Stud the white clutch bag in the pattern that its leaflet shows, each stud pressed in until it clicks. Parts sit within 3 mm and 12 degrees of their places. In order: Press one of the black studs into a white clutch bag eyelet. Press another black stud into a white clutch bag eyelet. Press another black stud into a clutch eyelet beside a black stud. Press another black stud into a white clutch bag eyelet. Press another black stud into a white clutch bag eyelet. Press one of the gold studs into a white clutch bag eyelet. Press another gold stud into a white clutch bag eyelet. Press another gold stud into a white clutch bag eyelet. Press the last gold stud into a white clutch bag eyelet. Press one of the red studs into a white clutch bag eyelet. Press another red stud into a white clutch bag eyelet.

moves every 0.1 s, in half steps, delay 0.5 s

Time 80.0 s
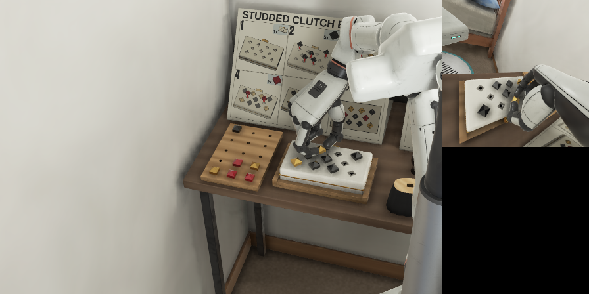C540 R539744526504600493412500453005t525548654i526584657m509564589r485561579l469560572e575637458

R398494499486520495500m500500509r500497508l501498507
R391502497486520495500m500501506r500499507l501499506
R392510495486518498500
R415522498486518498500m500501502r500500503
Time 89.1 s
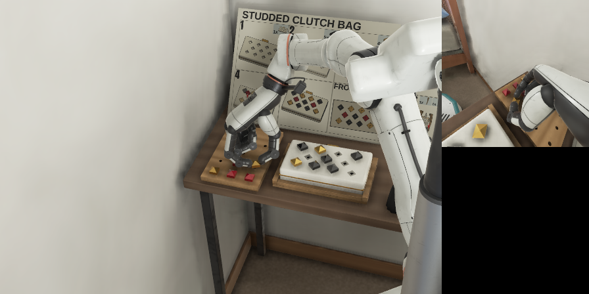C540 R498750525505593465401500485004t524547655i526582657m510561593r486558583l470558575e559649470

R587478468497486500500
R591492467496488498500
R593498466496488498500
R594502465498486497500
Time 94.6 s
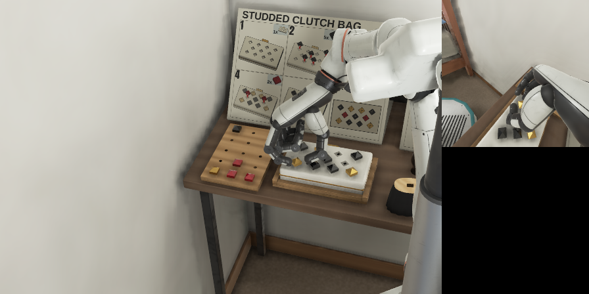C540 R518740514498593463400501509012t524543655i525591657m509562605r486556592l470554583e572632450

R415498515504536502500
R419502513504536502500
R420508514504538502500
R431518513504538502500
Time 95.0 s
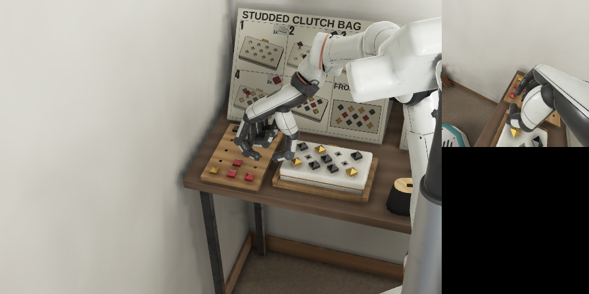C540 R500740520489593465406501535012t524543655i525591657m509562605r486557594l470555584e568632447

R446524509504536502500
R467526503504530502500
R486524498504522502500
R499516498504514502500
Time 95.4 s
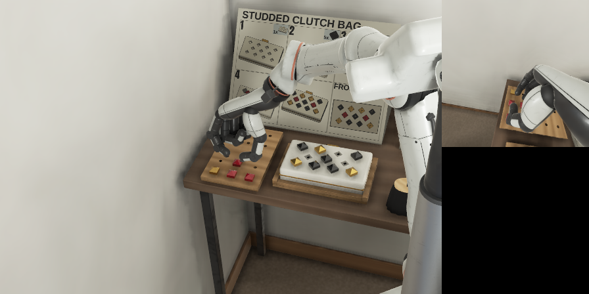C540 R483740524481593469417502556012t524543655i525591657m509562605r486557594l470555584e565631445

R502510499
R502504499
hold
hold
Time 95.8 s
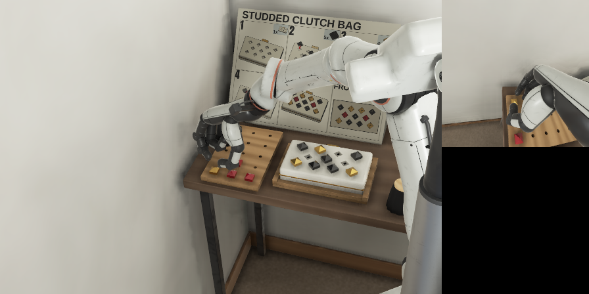C540 R473746528474593475433501574012t524543655i525591657m509562605r486557594l470555584e561631444

hold
R497508502
R493520508
R495522507
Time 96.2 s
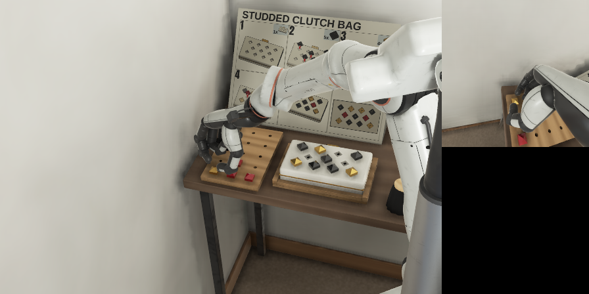C540 R473748528473593477435500576012t524543655i525591657m509562605r486557594l470555584e560631443

R498516501
R502508499
R502504499
hold
hold
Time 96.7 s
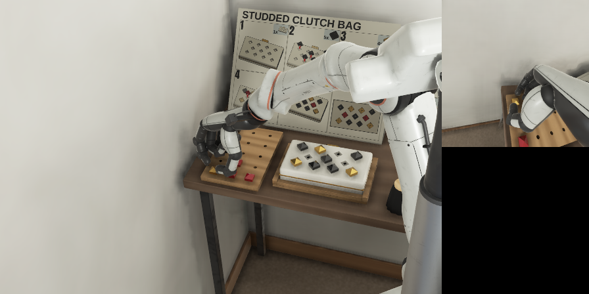C540 R472751529473594477435500576012t524543655i525591657m509562605r486557594l470555584e559632445

Rt500503500i500497500
Rt500505500i500495500
Ri500495500
Rt500503500i501494500
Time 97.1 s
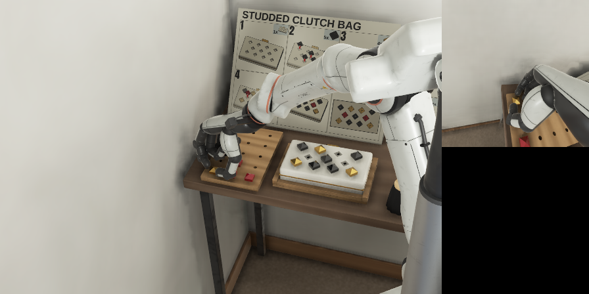C540 R472753529473593477435500576012t524543655i525591657m509562605r486557594l470555584e558633447

Rt500502500i501494500
Rt500498499i500499499
Rt500500498i500498498m500500499r500500499l500500499
Rt500503497i500497497m500500496r500500496l501501497
Rt501507498i501493497m500500495l501501496
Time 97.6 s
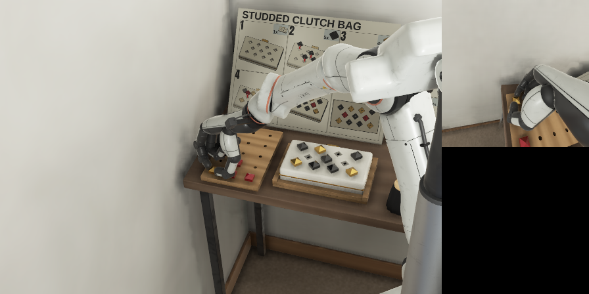C540 R472753529473593477435500576005t524547655i525586657m509562605r486557594l470555584e558633447

Rt501504500i501496499m500500495r500500496l501501496
Rt500502500i500498500m500500496r500500496l500501496
Rm500500496r500500496
Rm500500496r500501496l500501497
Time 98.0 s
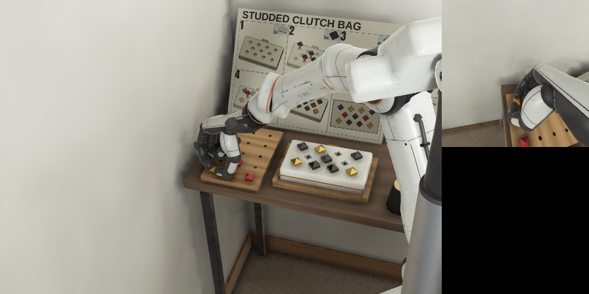C540 R472753529473593477435500576005t524547654i525584656m509562604r486557593l470555584e558633447

R502494499m500501497
R503490498
R503482498t500503499i500497499r499502499
R504472499500504500500
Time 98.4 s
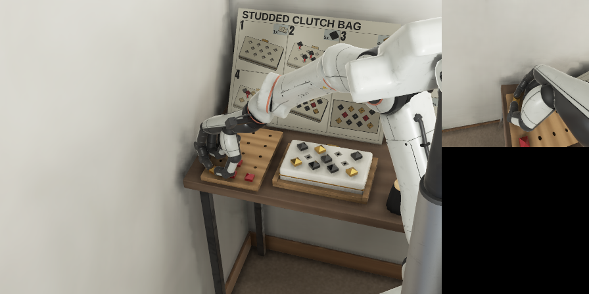C540 R472753529473593477435500576004t525548654i526583656m509562598r486557588l470557579e558633447

R510456500500508500500
R522444498500508500500i501496498
R549442497500510500500t500504499r500500499
R574448498500510500500i501495498m500500498r500501498l500500498
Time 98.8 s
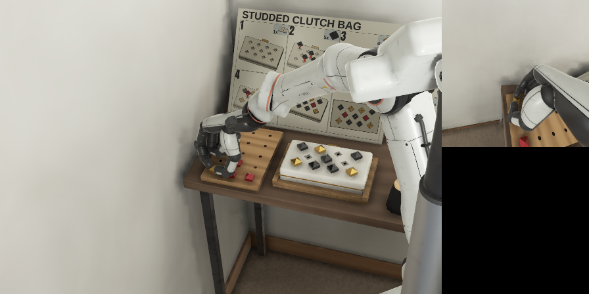C540 R472751529473593477435500576004t524548654i525583657m509563594r486558585l470558576e559633446

R593468499500510500500t501505498m500501497r500501497l500501497
R598488499499510498500i501494498m500501496r500501497
R600498498499510498500t501506497i501494497r500501497l500501498
R603500498499510498500m500500498
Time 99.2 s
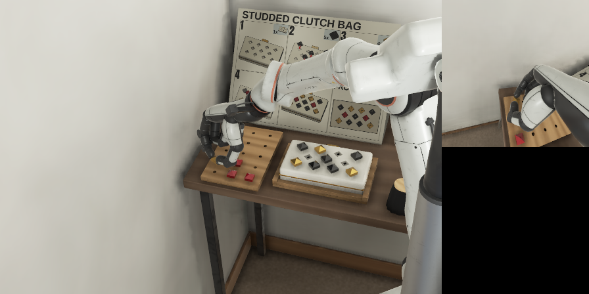C540 R475742529471593479440500580004t524548654i526583657m509563594r485559584l470558576e562630441

R606502499499510498500t500507497i501493497r500501498
R604502497499510498500m500500499
R604500497499510498500
R604498497498510497500
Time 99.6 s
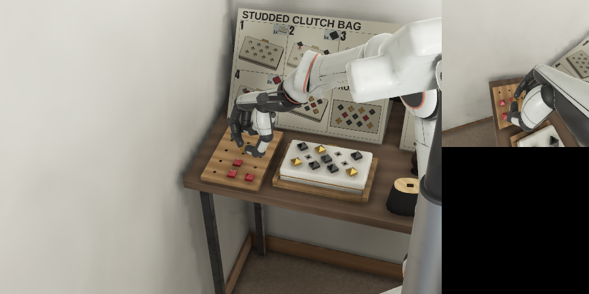C540 R495736530469593482447499585004t525548655i526583657m509564591r486560581l469559574e570626432

R604500500498510497500
R601502500499510498500
R588504499499510498500
R572508497499510496500
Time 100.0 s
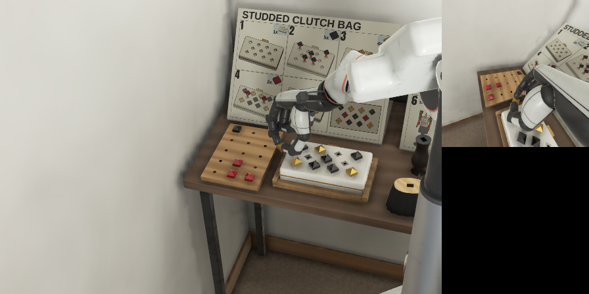C540 R517737530467593485454498589004t524548655i526583657m509564589r486561580l469559573e576624425

R548514496499508496500
R529516498499506498500
R512514499
R504510499t500505498i501495497
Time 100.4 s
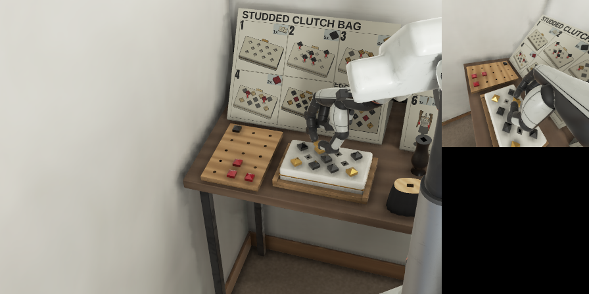C540 R539736530466593487462499592004t524548655i526583657m509564589r486561580l469559573e579623420

R502506499t500504499i500497498m500500501r500500501l501500501
R502504499m500499503r500499503l501499502
Ri501497498m500499504l501499503
Rm500499504r500499503
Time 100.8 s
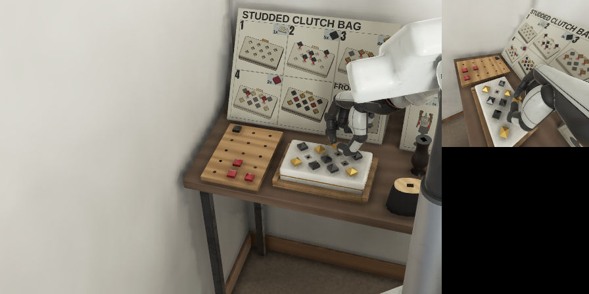C540 R548740530466593488467500594004t524548655i526583657m509564589r486561580l469559573e580623420

hold
hold
R499500498
R499502498500498500500
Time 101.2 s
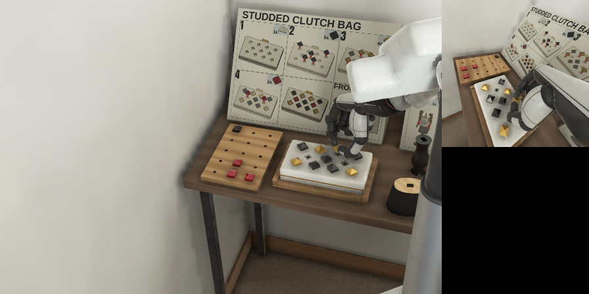C540 R548741530466593488467500594004t524548655i525583657m509563591r486560582l469558574e580623421

R498506497500496500500
R499508498
R499510498
R500512500
R500512500
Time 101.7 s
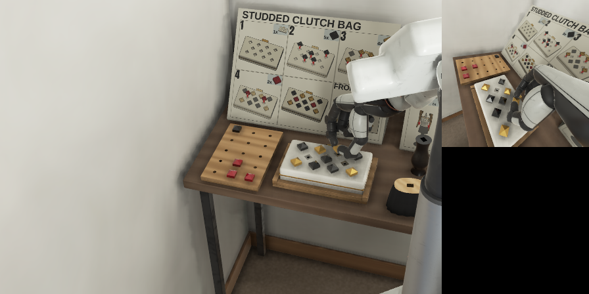C540 R548741530467593488466500594004t524548655i526583657m509563594r486559584l469558576e580623421

R500510500
R502510499t501505498i500496499
R500498500m500501498r499501499l500500499
Rt500506498i500495499m500501497r499501497l500501498
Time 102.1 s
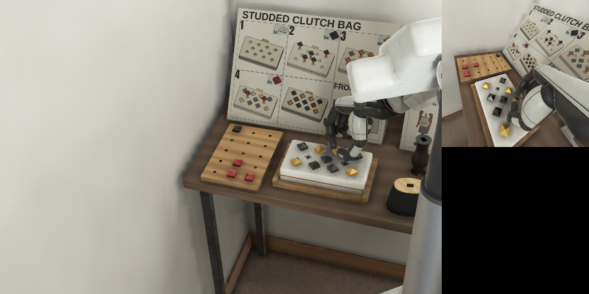C540 R548743530467593488465500594004t524548655i526583657m509563594r486559584l469558576e581623423

Rm500501496
Rt501506497r500501497l500501498
hold
hold
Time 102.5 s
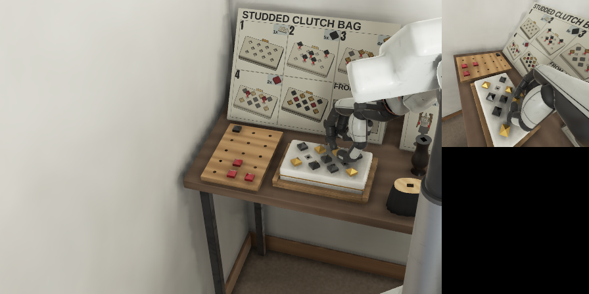C540 R548744530467593488465500594004t524547655i526583657m509563594r486560584l469558575e581623423

R500498497t501504498i501497498
R502496496t500501500i500499500
Rt500499500i500501500r500500501
R500492500t500498500i500501500
R500482500500496500500t500497500i500502499
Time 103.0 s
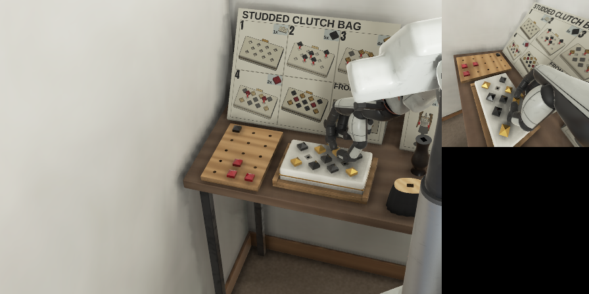C540 R548744530467593488465500594004t524547655i525582657m509564590r486561580l468559573e581623423

R496474501500490500500t500495500i499506500m500499504r500499502l500499502
R471474502500478500500i499507500m500499508r500498506l502496504
R441478506500466500500t500498500i499505500m500500508r500499506l502496505
R416488510500462500500m500500509r500500506l502497505
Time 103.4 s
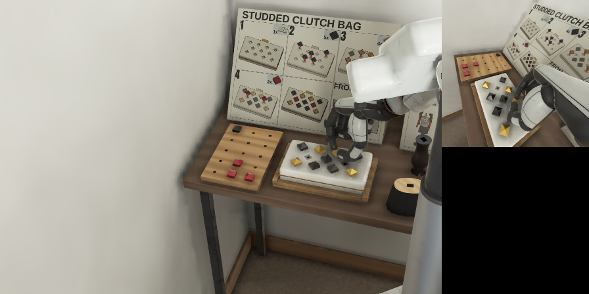C540 R548744530467593488465500594005t524547655i525583657m509564590r486561580l468559573e581623423

R401496514500462500500m500499507r500501505l500500507
R394500514500462500500r500500503l500501505
R391498514500462503500m500500503r500500503l500501504
R393494510501464504500r500499502
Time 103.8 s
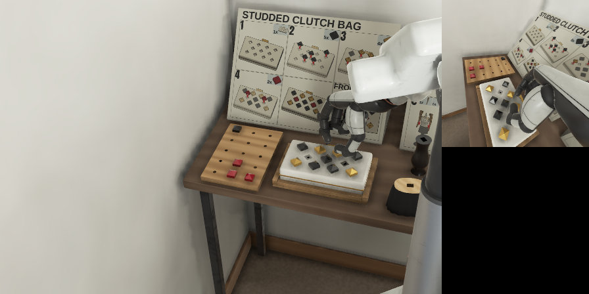C540 R543739530468594484455500589012t524543655i525590657m509563596r486559585l469556576e580623423

R394494507501464504500
R395500508500462503500r500499501
R402512511500464503500r500499501
R421526509500464503500r500499501
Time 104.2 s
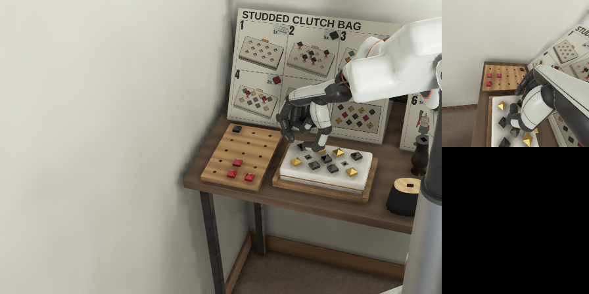C540 R522738531476594475431501572012t524543655i524591657m509562604r486559590l470556583e577626434

R444536506501464504500r500499501
R470536503501470504500
R487528500500478503500
R497520500501488502500
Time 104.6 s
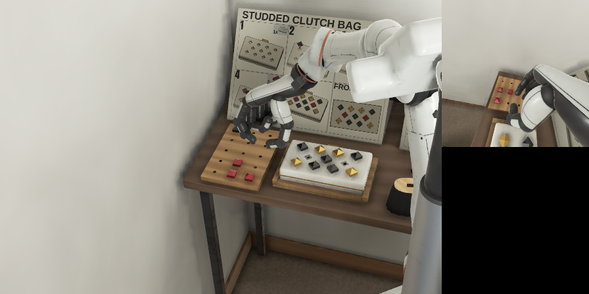C540 R497738532485594468412501547012t524543655i524591657m509562605r486558593l470556584e567634451

R501512502
R500506500
hold
hold
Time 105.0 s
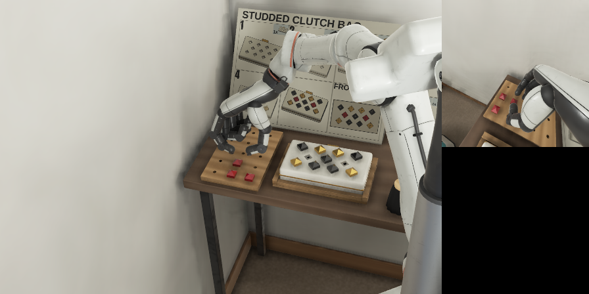C540 R489745531491593466404501527012t524543655i524591657m509562605r486557594l470556584e562641460

R502498499
hold
hold
R492510499
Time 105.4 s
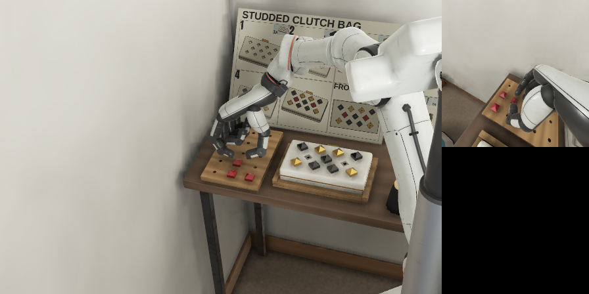C540 R488748531492594466403500523012t524543655i524591657m509562605r486557594l470556584e561643463

R483520501
R486522501
R497514500
R502508499
R502502499
R502500499
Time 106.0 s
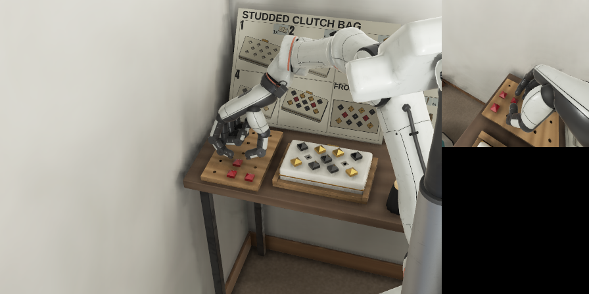C540 R487749531492594466403500524012t524543655i524591657m509562605r486557594l470556584e560644464

hold
hold
Rt500503500i500496500
Rt500505500i501494500
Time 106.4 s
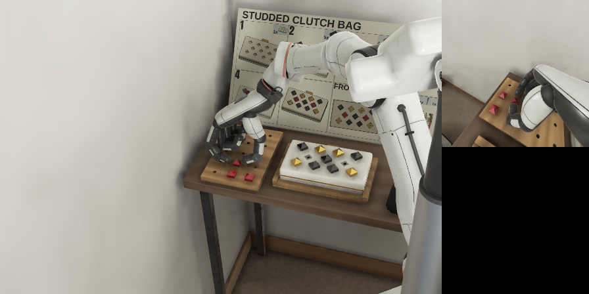C540 R486753532492594466403500523012t524543655i524591657m509562605r486557594l470556584e559645465

hold
Rt500503500i501494500
Rt500502500i501494500
Rt500502500i500494500
Rt500499499i500498499
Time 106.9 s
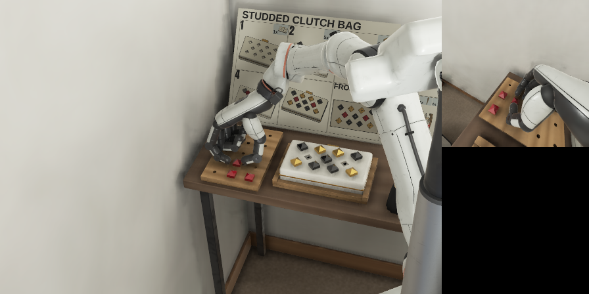C540 R486753532492594466403500524009t524545655i525588657m509562605r486557594l470556584e559645465

Rt500502497i500497497m500500498r500500498l500500499
Rt501505496i501495496m500500495r500500496l501500496
Rt501506497r500500496
Rt501507498i501494498m500500495r500500496l501501496
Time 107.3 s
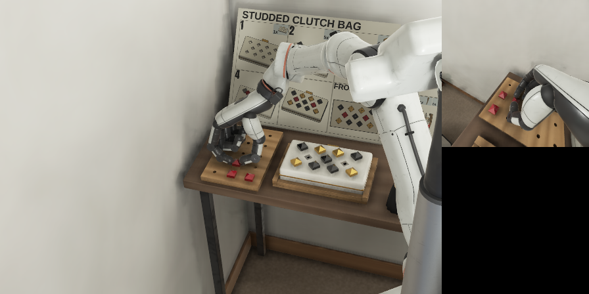C540 R486753532492594466403500524004t524547655i526583658m509562605r486557594l470556584e559645465

Rm500500496r500500496l501501496
Rm500500496r500501496
R502494499i501494497m500500496r500501496l500501497
R502488499t501507497m500500496r500501496l500501497
